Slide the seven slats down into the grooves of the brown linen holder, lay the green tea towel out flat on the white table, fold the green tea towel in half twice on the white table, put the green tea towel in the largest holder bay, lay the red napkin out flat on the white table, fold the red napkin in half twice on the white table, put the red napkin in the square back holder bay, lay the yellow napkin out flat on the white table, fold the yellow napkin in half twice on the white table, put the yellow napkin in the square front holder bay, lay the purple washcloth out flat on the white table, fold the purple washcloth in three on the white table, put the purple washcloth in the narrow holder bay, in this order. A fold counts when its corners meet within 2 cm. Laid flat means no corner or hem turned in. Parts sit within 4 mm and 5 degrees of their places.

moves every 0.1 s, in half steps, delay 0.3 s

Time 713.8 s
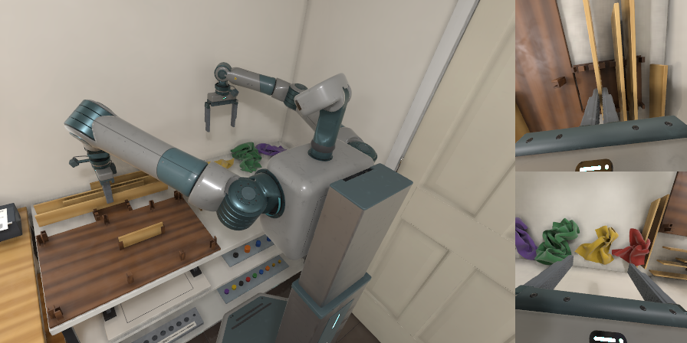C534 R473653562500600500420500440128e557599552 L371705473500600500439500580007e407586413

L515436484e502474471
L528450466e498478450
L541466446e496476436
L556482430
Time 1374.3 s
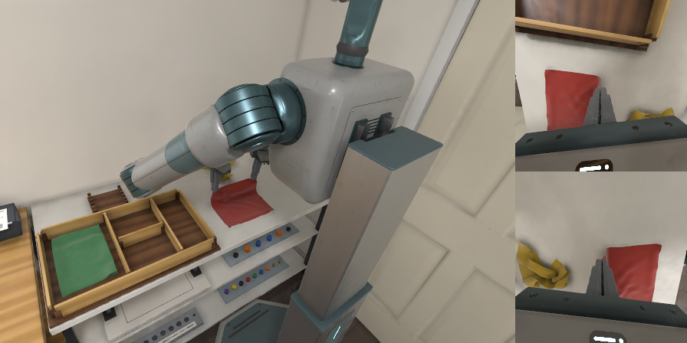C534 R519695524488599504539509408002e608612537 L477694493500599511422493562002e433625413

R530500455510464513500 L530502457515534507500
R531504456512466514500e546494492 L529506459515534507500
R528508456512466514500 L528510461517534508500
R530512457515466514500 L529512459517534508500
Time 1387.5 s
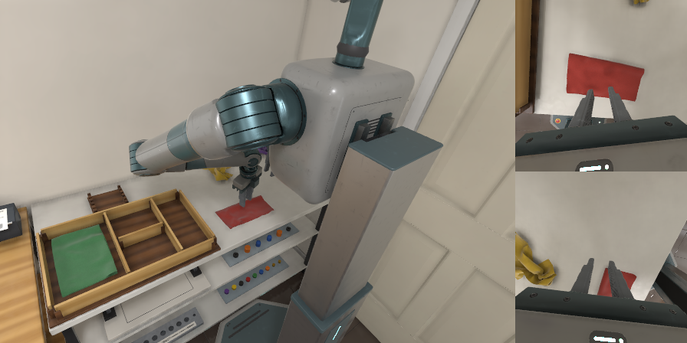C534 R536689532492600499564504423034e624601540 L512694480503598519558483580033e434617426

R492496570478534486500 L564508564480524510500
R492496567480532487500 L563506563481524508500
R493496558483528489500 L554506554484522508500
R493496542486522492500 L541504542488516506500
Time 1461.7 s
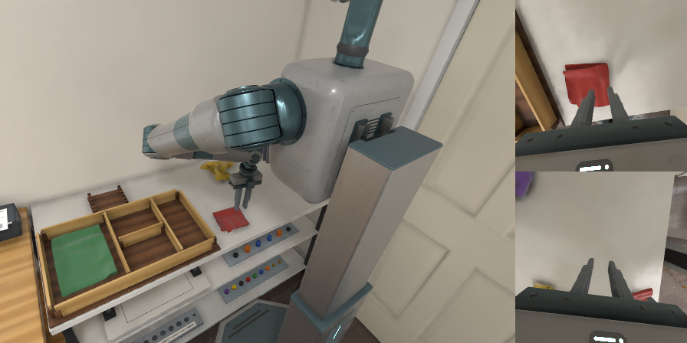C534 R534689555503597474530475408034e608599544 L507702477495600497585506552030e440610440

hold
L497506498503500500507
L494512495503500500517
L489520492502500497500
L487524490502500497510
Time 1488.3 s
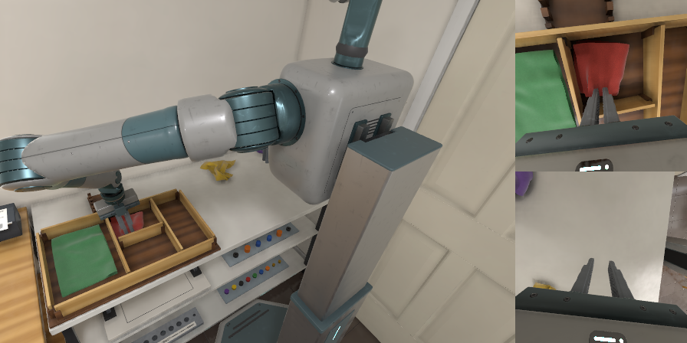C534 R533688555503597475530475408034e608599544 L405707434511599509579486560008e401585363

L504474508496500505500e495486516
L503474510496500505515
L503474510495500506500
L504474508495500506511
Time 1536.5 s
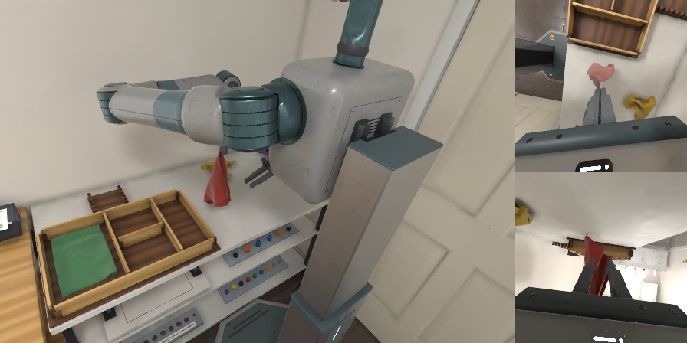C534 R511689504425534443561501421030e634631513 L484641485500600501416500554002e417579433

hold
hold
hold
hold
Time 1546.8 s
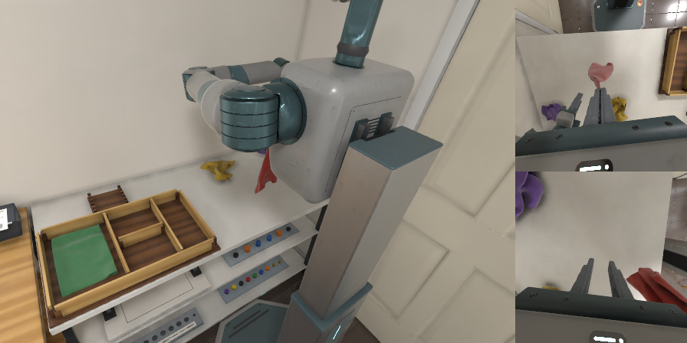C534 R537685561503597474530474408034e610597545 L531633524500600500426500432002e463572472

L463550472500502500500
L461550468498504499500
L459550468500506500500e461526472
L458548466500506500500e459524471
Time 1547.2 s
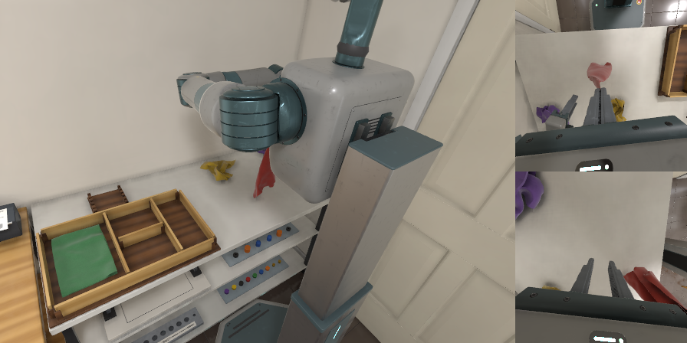C534 R537685561503597474530474408034e610597545 L526640521500600500426500433002e459576469

L458548466500506500500
L457548464500506500500
L458548463500508500500
L456548462500508500500
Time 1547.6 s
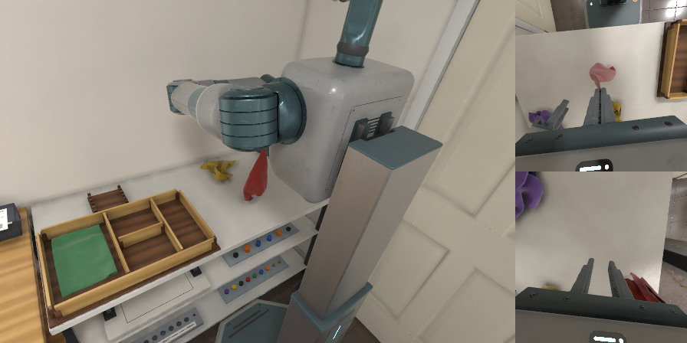C534 R537685561503597474530474408034e610597545 L519649516500600500424500435002e453581465

L455546463500508500500
L457546464500508500500
L458548463500508500500
L457546464500510500500
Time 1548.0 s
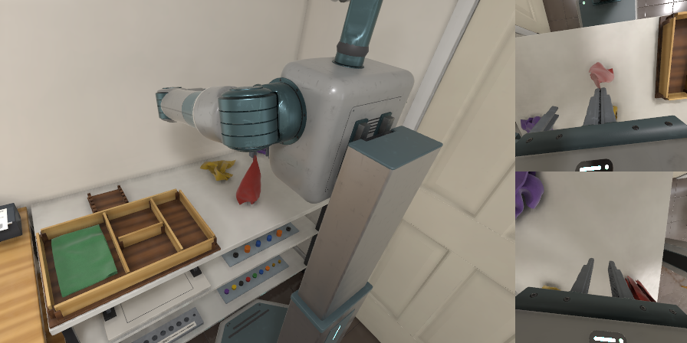C534 R537685561503597474530474408034e611597545 L512657510500600500421500438002e446586459

L457546464500510500500
L457546464500510500500
L454546465500510500500e466516462
L455546466500510500500e468514463
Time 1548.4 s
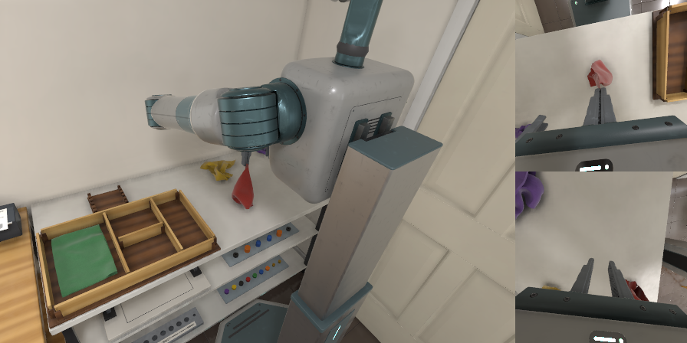C534 R537685561503597474530474408034e611597545 L505665504500600500418500443002e439590452

L455546466500510500500e470514464
Re493496502 L457546464500508500500
L457546464500510500500
L457546464500510500500
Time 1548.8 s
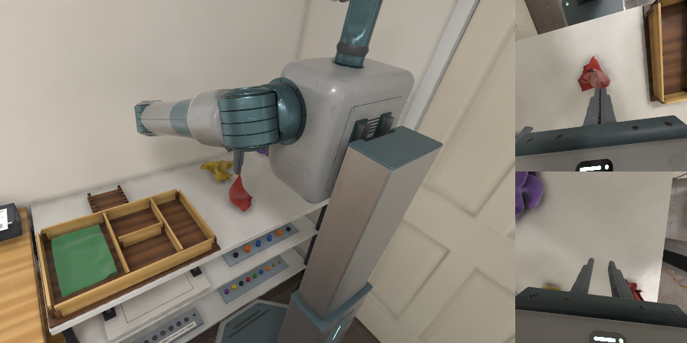C534 R537685561503597474530474408034e611597545 L498673499500600500415500448002e434593446

L457546464500510500500
L457546464500508500500
L457546464500508500500
L457546464500508500500
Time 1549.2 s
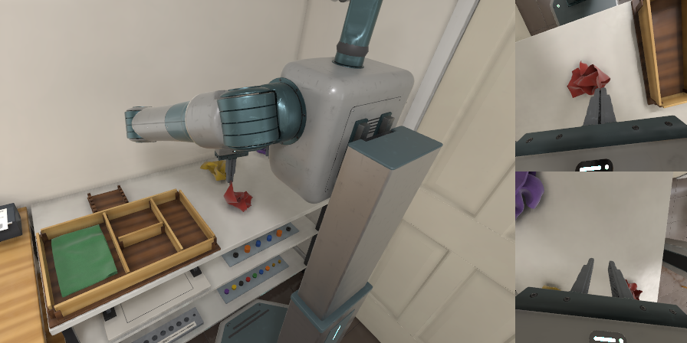C534 R537685561503597474530474408034e610596545 L490681494500600499412500452002e429596439

L457546464500510500500
L457546464502510501500
L460542467502508501500
L468534473502506501500
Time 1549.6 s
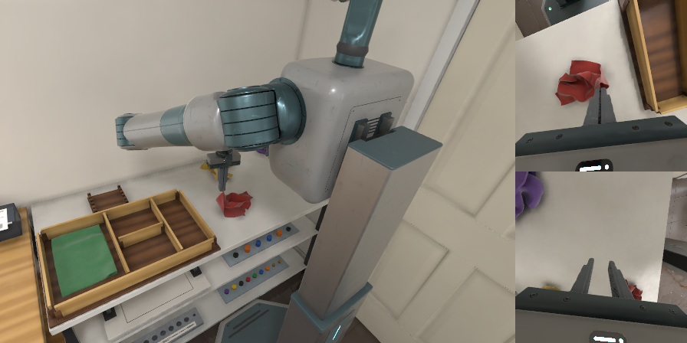C534 R537685561503597474530474408034e610596545 L483689488500600499410500457002e425599432

L477524480500504500500e491502483
L487514487e493498492
L492504494500502500500
hold
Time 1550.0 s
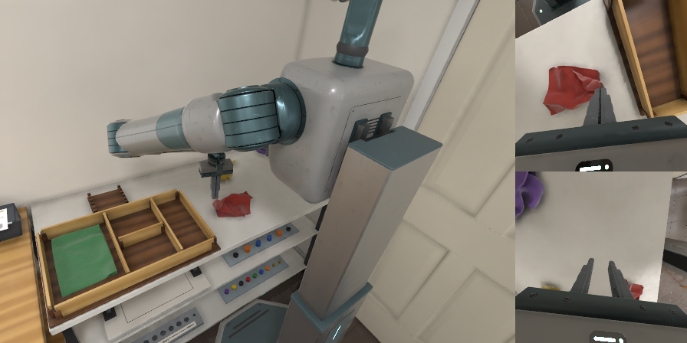C534 R537685561503597474530474408034e610596545 L477696483500600500408500461002e422602425

L500498497
hold
hold
R498500486502498501500 L500498497501506498500
R495504474504494501500 L497498498502512497500
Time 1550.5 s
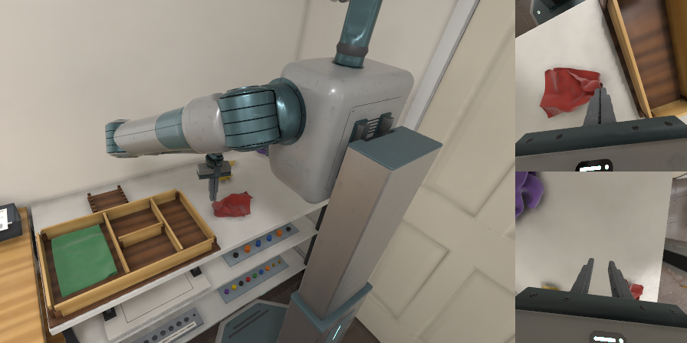C534 R537685561503597474530474408034e610596545 L476698482500600499408500462002e421601424

R492510451506490502500 L492496497504522495500
R487512435508486503500 L492496497505530494500
R485516421509482504500 L491494496505536494500
R484516415509480504500 L489494494506540492500
R486518409509480504500 L488494496508542493500
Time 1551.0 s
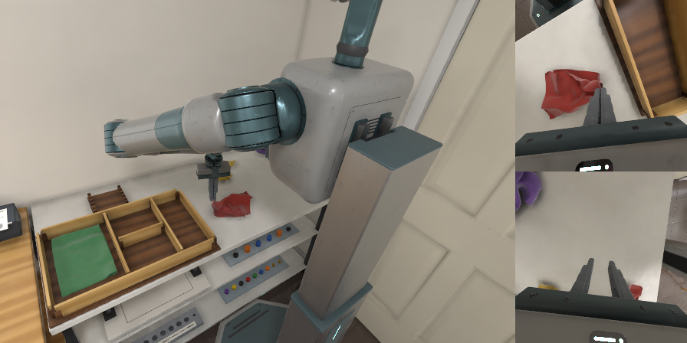C534 R537686558503597476533476409034e611597545 L475698482501600500406501467002e420601423

R484516409509480504500 L491494496508544493500
R482518408511480506500 L491494496508544493500
R482518408511480506500 L491494496506544492500e484478491
R481518410508480506500 L489494494506544492500e484476491
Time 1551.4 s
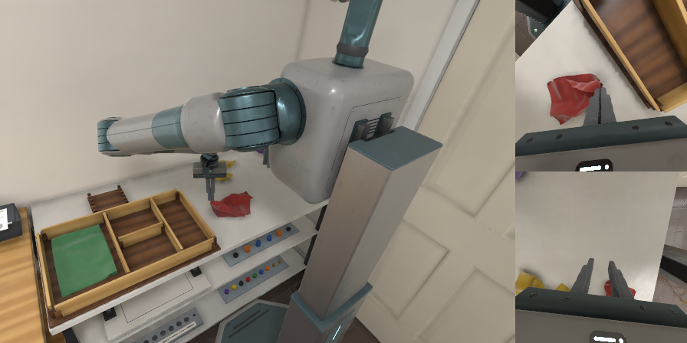C534 R534689544503598482543482412034e613600543 L474697482506600503401506489002e417598420

R480518411506480505500 L489494494506542492500e486478492
R479518416508482503500 L489494494506542492500e487482490
R475518421506484502500 L489494494506542492500e487484490
R474518422506486502500 L489494494506542492500e489486492
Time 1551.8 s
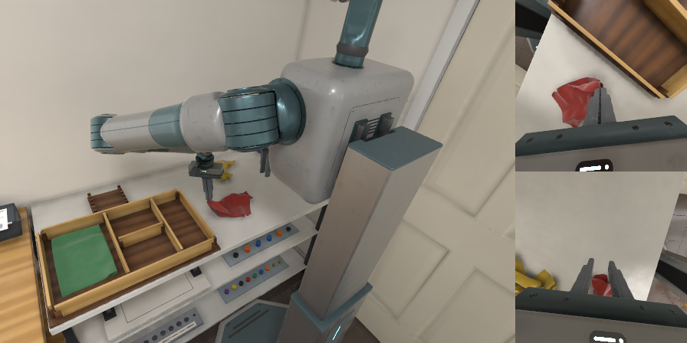C534 R531692529502599488554489416034e612604541 L472696481511599505402510515002e414595418

R471518425504486501500 L491494496508540493500e490486493
R471518425506486502500 L494496495505532494500
R470518424506486502500 L496496495504524495500
R471518425506486502500e448528483 L498498496
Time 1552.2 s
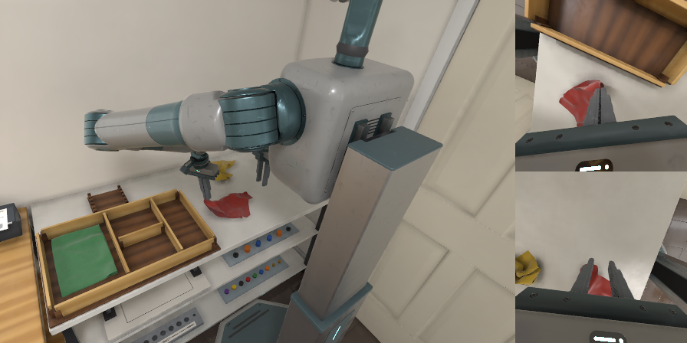C534 R528695518501600491561493421034e607609539 L471696481516599505408513536002e412592416

R470518424504486501500
R471516425504486501500
R471516425504486501500
R473516429506486502500
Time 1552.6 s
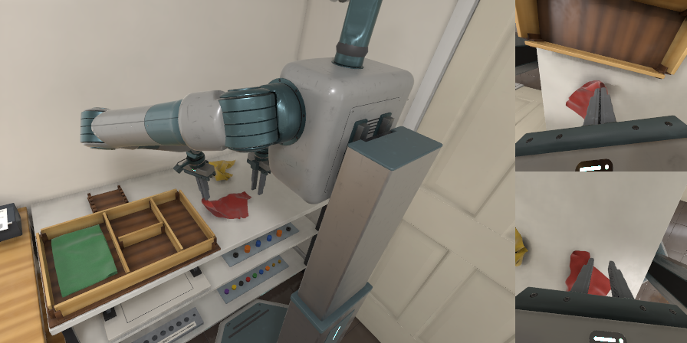C534 R522699504501600495568496427034e600615536 L469695480520598504417515553002e411591415

R474514432506488502500
R480512444504490501500
R486508459
R493504480502496501500
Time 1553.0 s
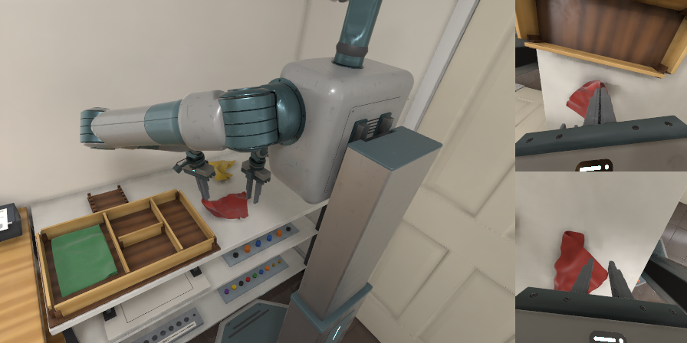C534 R517702491500600498574498433034e591620532 L469695480520598504417515554002e411591415

R497502490
hold
hold
R501498498
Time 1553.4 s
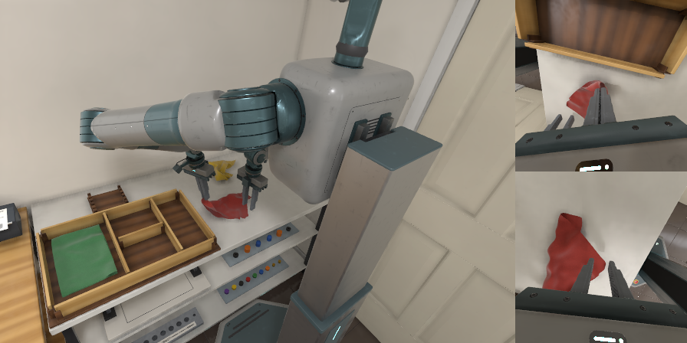C534 R514704484500600500577500436034e585623528 L469695480520598505417515554002e411591415

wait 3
R504498501 L503498500
hold
hold
L503498500
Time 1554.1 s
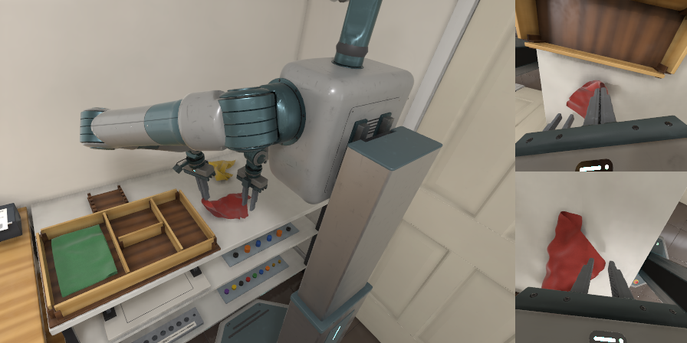C534 R514704483500600500577500436034e585624528 L469695480520598505417515554002e411591415

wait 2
R496510492500504500500
R493522487500506500500
R489530482497508500500
R491532483497508500500
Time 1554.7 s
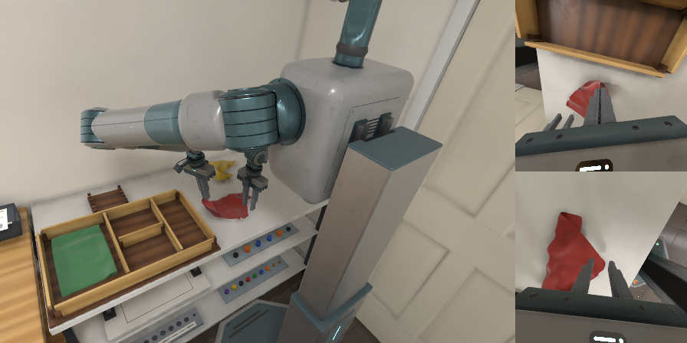C534 R515704484500600500577500436034e585623528 L469695480520598504417515554002e411591416

R495528486
R499524492
R501520496
R501518498
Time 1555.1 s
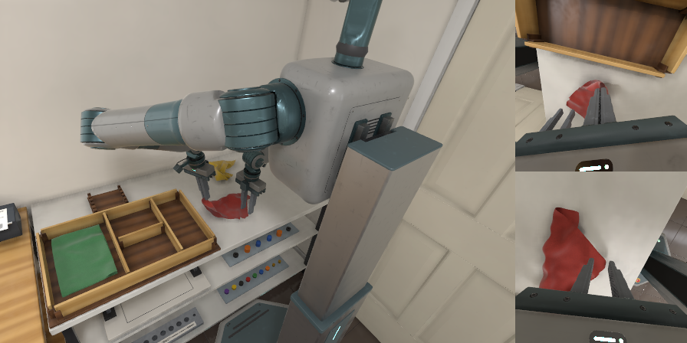C534 R513709481500600499575500433034e584626526 L469695480520598504417515554002e411591416

R501518498
R501516498
R501512498
hold
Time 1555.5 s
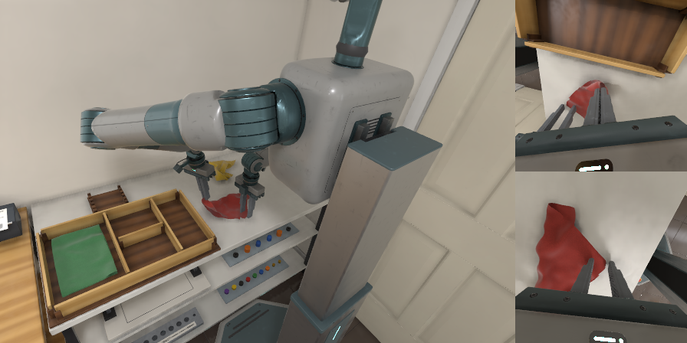C534 R513713480500600499574499432034e584628524 L470695480520598505417515554002e411591416

R503504500
R503504500500500500497
hold
R503504500500500500495
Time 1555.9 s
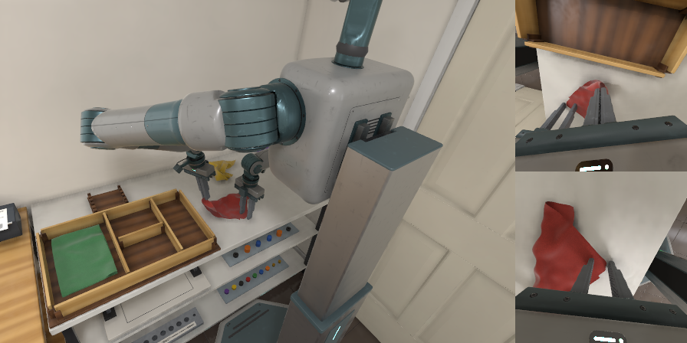C534 R513715480500600499574500432034e584629523 L470695480520598505417515554002e411591416

hold
R504504498500500500496
hold
R504504498500500497497
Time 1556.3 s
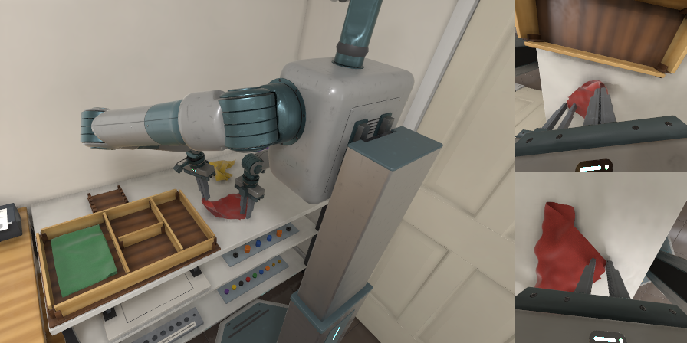C534 R512715481499600499574500432026e584629523 L469695480520598505417515554002e411591416

hold
hold
hold
R504504498498500499497
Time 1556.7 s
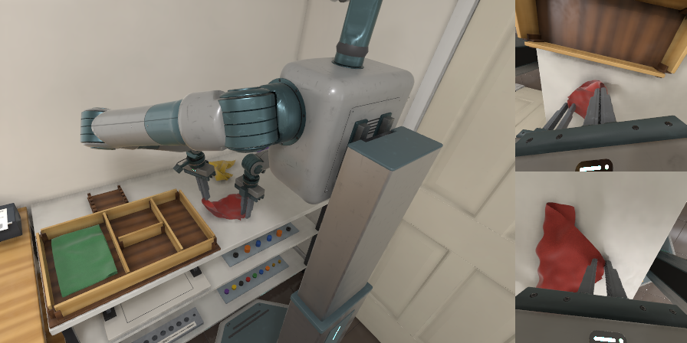C534 R512715481499600500574501432019e584629523 L470695480520598505417515554002e411591416

hold
hold
hold
R504504498500500500496
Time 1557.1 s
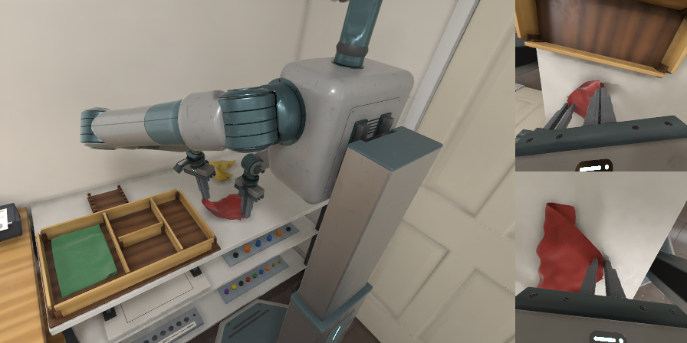C534 R512715481499600500574500432016e584629523 L469695480520598505417515554002e411591416

hold
R505504496500500500497
hold
R505504496500500497497
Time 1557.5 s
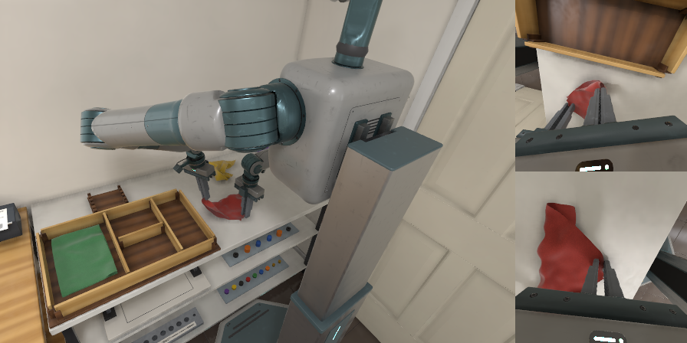C534 R512715481499600499574500432012e584629523 L469695480520598505417515554002e411591416

hold
R504504498500500497506
hold
hold
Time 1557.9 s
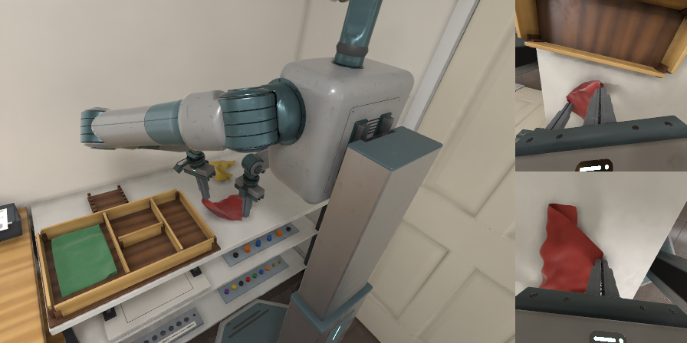C534 R512715481499600500574501432003e584629523 L469695480520598505417515554002e411591416

R503504500500500500497
hold
R504504498500500500506
hold
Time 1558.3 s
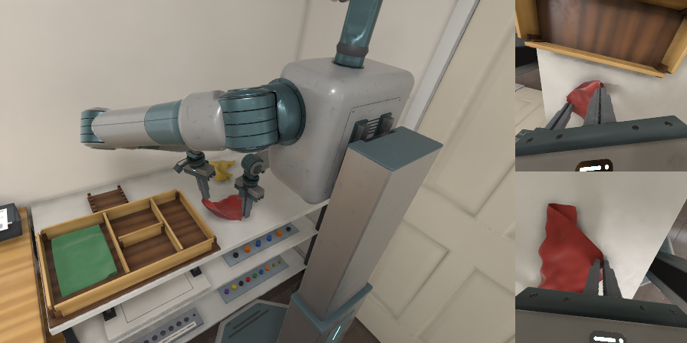C534 R512715481499600500574500432008e584629523 L470695480520598505417515554002e411591416

hold
R503504500498500499497
hold
hold
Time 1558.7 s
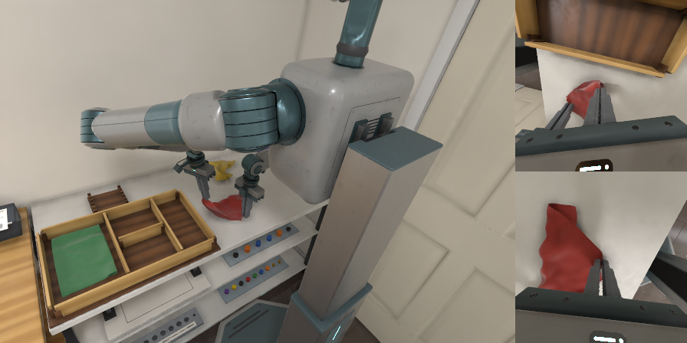C534 R512715481499600500574501432007e584629523 L470695480520598505417515554002e411591416

R504504498500500500504
R504504498501500498495
hold
hold
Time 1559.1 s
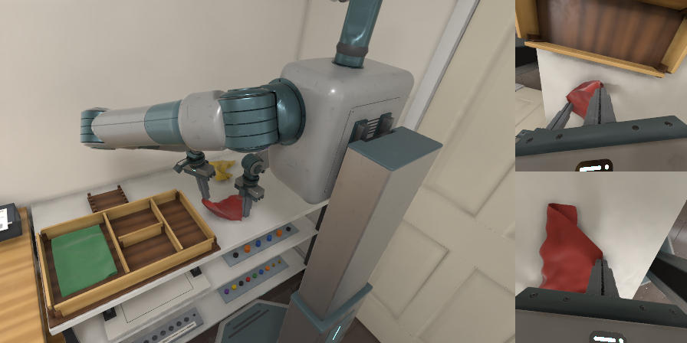C534 R512715481499600499574500432003e584629523 L469695480520598505417515554002e411591416

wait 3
R503492500
R504482501
R503468502
R505458504
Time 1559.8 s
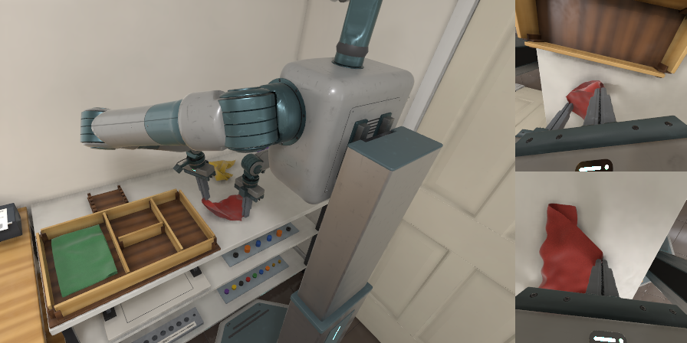C534 R512715481499600500574500432002e584629523 L470695480520598505417515554002e411591416

R505454504
R505454504
R503454502
R503454502
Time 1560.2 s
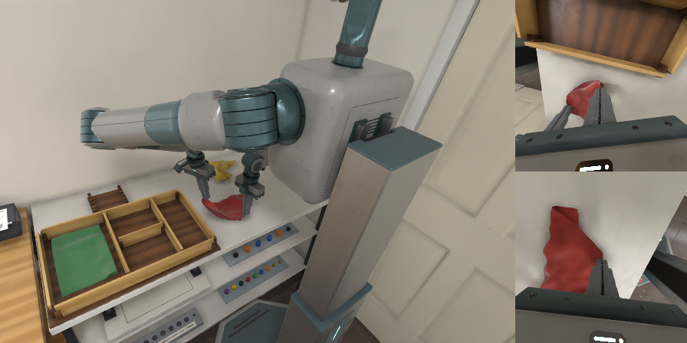C534 R513712481500600500574500432002e584628524 L469695480520598504417515554002e411591416

R503458502
R504464501
R504476501
hold
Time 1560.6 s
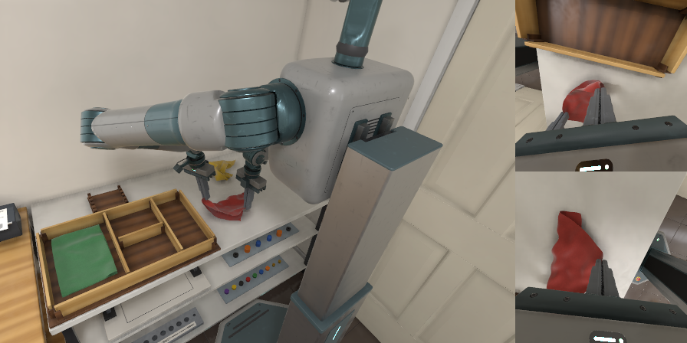C534 R513703482500600500574500432002e584625527 L469695480520598505417515554002e411591415

hold
hold
hold
R502492504 L503492500502502501500
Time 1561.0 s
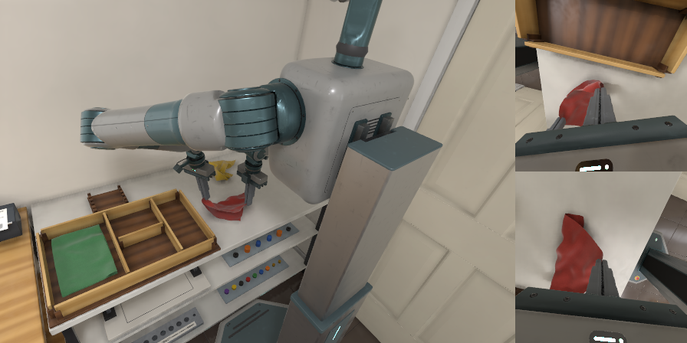C534 R514699482500600500574500432002e584623528 L469695480520598505417515554002e411591415

R502484511 L503484502500504503500
R501472521499502502500 L505472504501504506500
R501462528500504500500 L505462506501506506500
R502452537500504500500e505464529 L507454508500508507500
R501448541500504500500 L508450509500510507500
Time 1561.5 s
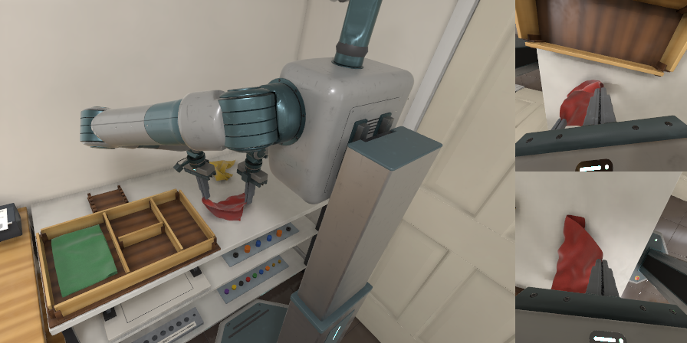C534 R513697483500600500574500432002e584622529 L470694481520598505418514555002e411590416

R500446543500504500500 L508448509500510507500
R500446543500504500500 L507448510500508507500
R500446543500504500500 L507448510501508508500
R500446543500504500500 L507448510501510508500
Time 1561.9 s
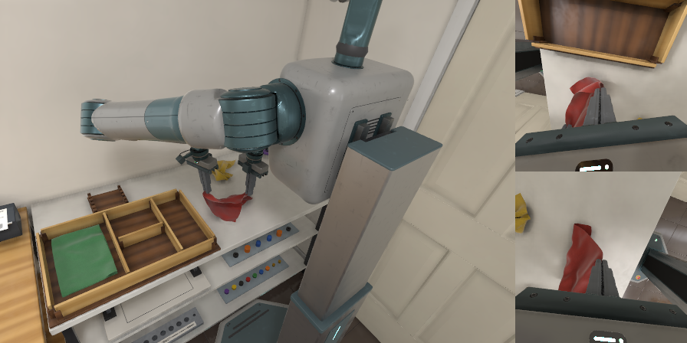C534 R513689490499600499572500431002e586617533 L470687482516599504420511558002e411586418

R500446546500506500500 L507448510501510508500e503462525
R500446546 L504448511500510507500e503462525
R499448544500504500500 L503452512501510506500e505462524
R499450547501504498500 L501454516499510504500
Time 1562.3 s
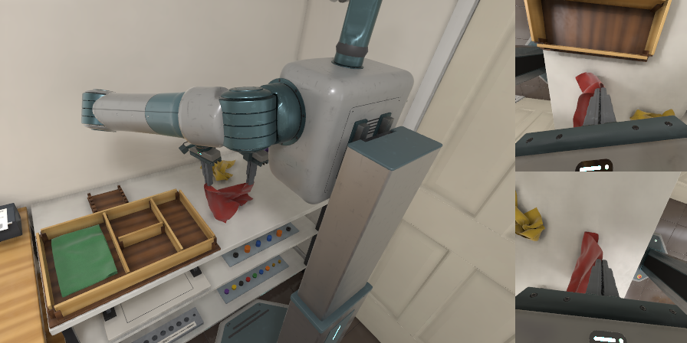C534 R513681497499600499570500429002e588611537 L471678484512599504422507563002e411581422

R497452550501506498500 L497456520499510504500
R497454550500506500500 L495456524498510506500
R496454552500506500500 L495458524498510506500
R496454552 L495458524500510507500
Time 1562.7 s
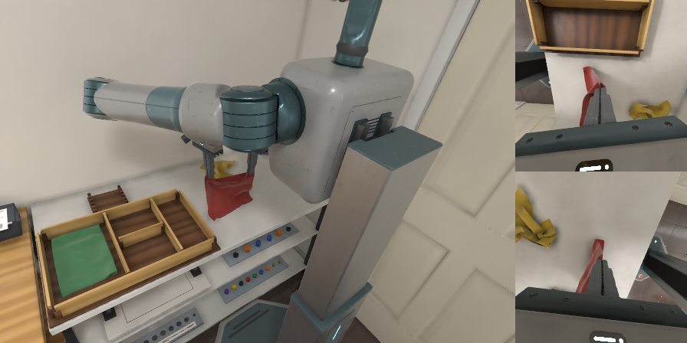C534 R513672505499600499568500427002e590605541 L472670487509600503426504567002e411574426

R497454550500506500500 L495458524501510506500
R497454550 L493456525501510506500
R497454550501506498500 L493458522499510504500
R497454550501506498500 L493458522498508506500
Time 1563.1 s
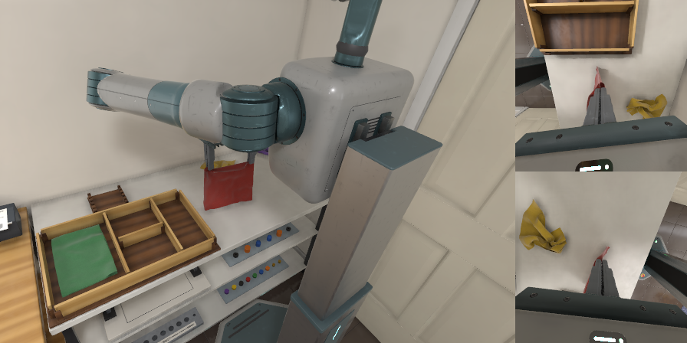C534 R512665514499600499566500425002e591599544 L471663491506600502430502571002e413569429

R496452552 L493458522498510506500
R497452550503506500500 L493458522498510506500
R500454550 L491458521498510506500
R499458547501506498500 L492460517498508506500
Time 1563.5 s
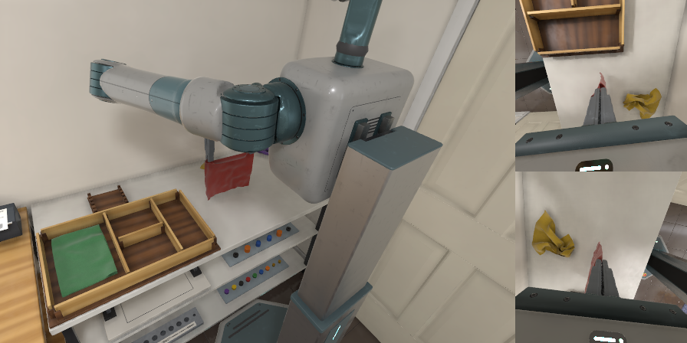C534 R511657523499600499564500423002e592594547 L470656496503600502434501575002e414564432

R502468540 L493468512498506506500
R503476530 L494478508498504506500
R504486518 L493488502
hold
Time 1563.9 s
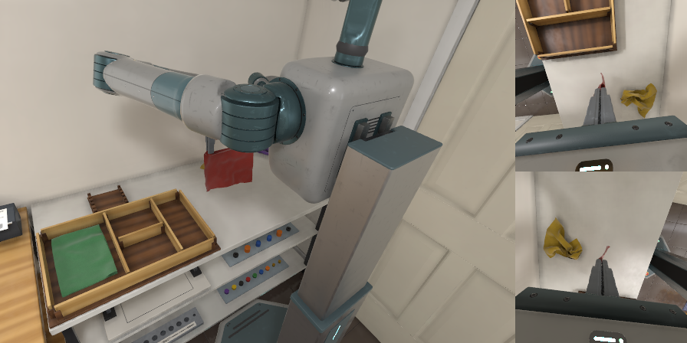C534 R509651530498600499562500422002e593589549 L469650500502600501438500578002e415560435

hold
R504498501
hold
hold
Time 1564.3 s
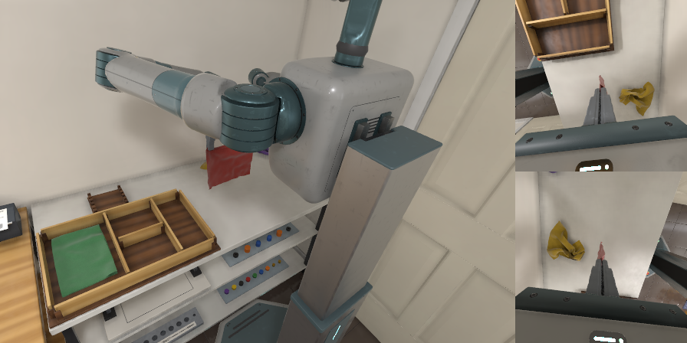C534 R509648534499600498561500421002e593587549 L469647502500600501439499579002e416558437

hold
hold
hold
hold
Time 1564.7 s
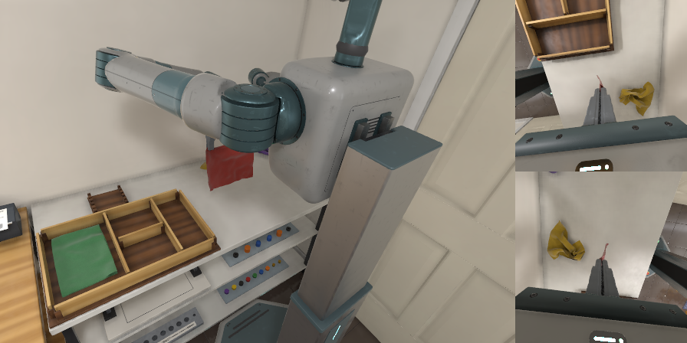C534 R509647534499600499561500421002e593587549 L469647502500600501439499579002e416558437

hold
hold
hold
hold
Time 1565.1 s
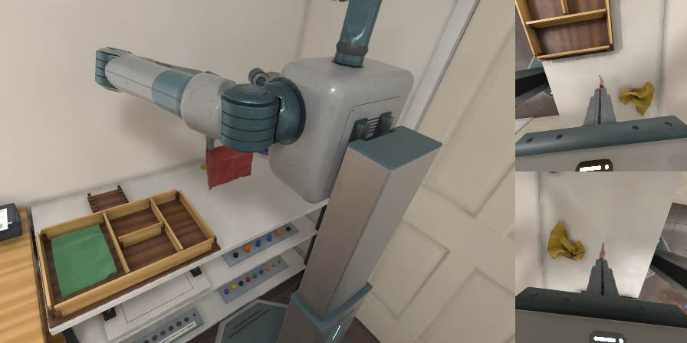C534 R509647534498600499561500421002e593587549 L469647502500600501439499579002e416558437

hold
hold
hold
hold
